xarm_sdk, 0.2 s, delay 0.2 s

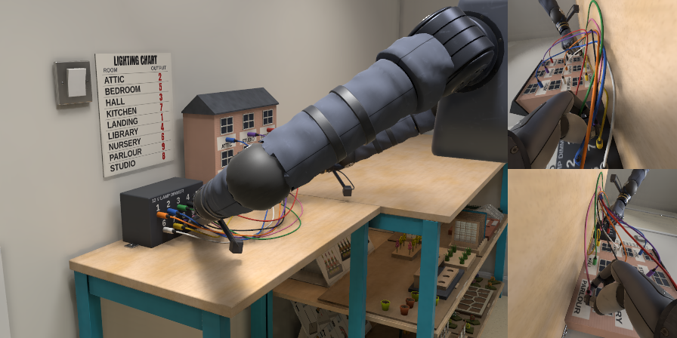R 664 -221 819, 88 11 -46, -6 99 14, 0, tips 16 36 124, 16 56 126, 6 45 63, -10 43 56, -22 42 51. L 646 157 817, 86 -4 -51, -4 99 -14, 0, tips 17 -37 125, 16 -58 125, 6 -46 63, -10 -43 56, -22 -42 51. Base. Camera -183 1057 1199, 57 -79 -21, -81 -58 -1
right.set_servo_cartesian([663.8, -221.2, 818.6, 163.5, 61.3, 168.8])
right.set_gripper_position(1)
right.move_thumb(15.5, 35.7, 124.4)
right.move_index(16.1, 56.3, 125.8)
right.move_middle(6.3, 45.2, 62.9)
right.move_ring(-10.0, 43.3, 56.0)
right.move_little(-21.7, 41.5, 50.8)
left.set_servo_cartesian([646.2, 156.6, 816.7, -164.3, 57.8, -164.1])
left.set_gripper_position(0)
left.move_thumb(16.5, -37.2, 124.7)
left.move_index(15.9, -57.8, 125.3)
left.move_middle(6.3, -45.6, 62.6)
left.move_ring(-10.1, -43.2, 55.9)
left.move_little(-22.0, -41.7, 51.0)
base.move(0.0, 0.0, 0.0)

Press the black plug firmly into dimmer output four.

right.set_servo_cartesian([665.0, -221.6, 817.1, 163.5, 61.3, 168.6])
right.set_gripper_position(0)
right.move_thumb(17.6, 56.7, 116.4)
right.move_index(20.2, 34.8, 116.9)
right.move_ring(-10.1, 43.5, 55.9)
right.move_little(-21.3, 41.5, 50.8)
left.set_servo_cartesian([659.3, 160.1, 815.6, -164.5, 57.8, -163.9])
left.move_thumb(17.4, -59.2, 115.7)
left.move_index(19.8, -37.3, 117.3)
left.move_middle(6.3, -45.4, 62.4)
left.move_ring(-10.3, -43.5, 55.8)
left.move_little(-21.6, -41.7, 51.0)
base.move(0.1, 0.0, 0.0)
